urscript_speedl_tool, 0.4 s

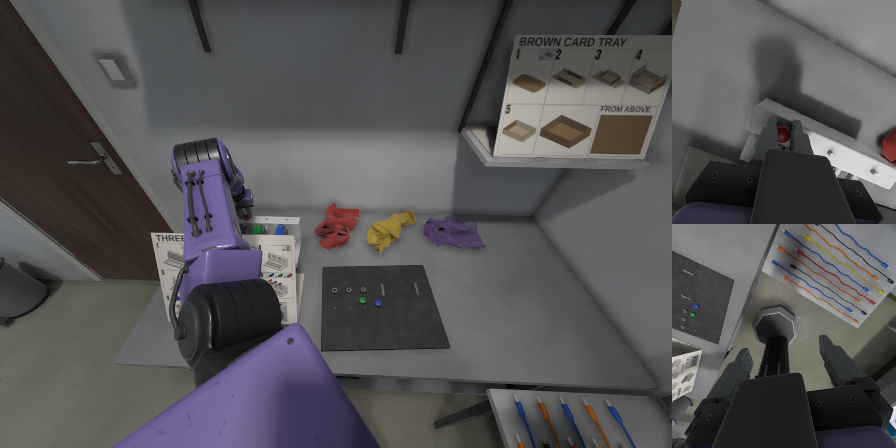R 370 290 -5, 0 100 0, 60 0 -80, 94. L -355 645 691, -6 97 24, 98 1 22, 21. Base. Head 53 45. Camera 782, 0 71 70, 100 0 0

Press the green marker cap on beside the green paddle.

speedl(in_tool([0.000, 0.000, 0.000, 0.00, 0.00, 0.00]), a=5) # right
rq_move(0) # right
speedl(in_tool([0.005, 0.002, -0.019, 0.00, 0.00, 0.00]), a=5) # left
rq_move(158) # left
set_base([0.000, 0.000, 0.000])
set_head([0.00, 0.00])
